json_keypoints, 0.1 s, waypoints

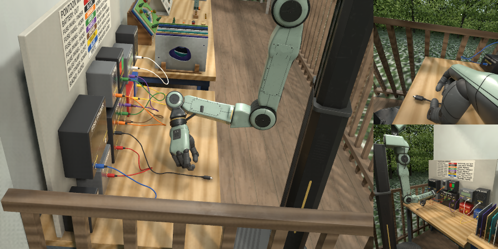R 311 160 50, -47 1 -88, -2 100 2, 11, tips 22 35 129, 23 78 131, 8 52 90, -13 48 79. Base. Camera 80 1264 964, 20 -82 -54, -96 -28 6
{"arm": {"points": [366.9, 159.2, 156.3, 311.0, 144.2, 50.0, 310.5, 175.5, 50.5], "thumb": [22.4, 34.6, 128.9], "index": [23.2, 77.9, 130.6], "middle": [7.9, 52.3, 89.6], "ring": [-13.4, 48.5, 79.3]}, "base": [0.0, 0.0, 0.000]}

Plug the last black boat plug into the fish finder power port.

{"arm": {"points": [366.6, 159.4, 151.6, 310.3, 142.3, 45.8, 309.4, 174.1, 45.9], "thumb": [21.7, 34.2, 128.5], "index": [23.3, 77.2, 130.4], "middle": [7.8, 52.4, 89.8], "ring": [-13.4, 48.5, 79.4]}, "base": [0.1, 0.0, 0.000]}
